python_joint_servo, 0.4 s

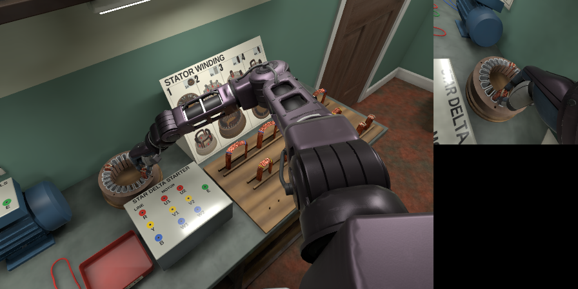R joints -12 80 -9 99 56 -35 45, 437 -441 82, 6 14 -99, 95 -31 2, 0, tips 13 29 104, 14 46 105, 5 37 58, -9 35 51, -18 34 47. Torso joints 701. Base. Camera 210 4 674, 1 -67 -74, -100 3 -4
arm.servo_j([-0.209, 1.393, -0.163, 1.730, 0.975, -0.614, 0.787])
arm.gripper.move(0.000)
arm.move_thumb(0.013, 0.029, 0.104)
arm.move_index(0.014, 0.046, 0.105)
arm.move_middle(0.005, 0.037, 0.058)
arm.move_ring(-0.009, 0.035, 0.051)
arm.move_little(-0.018, 0.034, 0.047)
torso.move(0.701)
base.move(0.000, 0.000, 0.000)

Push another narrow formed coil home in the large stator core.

arm.servo_j([-0.206, 1.387, -0.167, 1.726, 0.971, -0.613, 0.783])
arm.move_thumb(0.013, 0.030, 0.104)
arm.move_index(0.014, 0.045, 0.105)
arm.move_ring(-0.008, 0.034, 0.051)
arm.move_little(-0.018, 0.033, 0.047)
